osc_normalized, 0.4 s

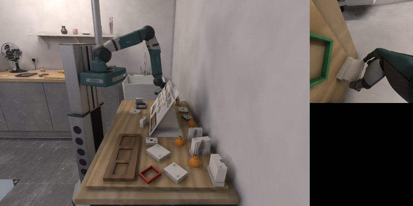R 506 378 73, 71 -5 -70, 7 100 0, 46, tips 15 5 124, 15 87 125, 6 43 68. Base. Camera 626 -952 528, -21 91 -36, 97 24 2

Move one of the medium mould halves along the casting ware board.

[0.007, 0.013, 0.002, 0.033, 0.271, -0.172, 0.35, 0.002, -0.008, 0.000, 0.001, 0.006, 0.000, 0.000, 0.007, -0.008, 0.000, 0.000, 0.000]
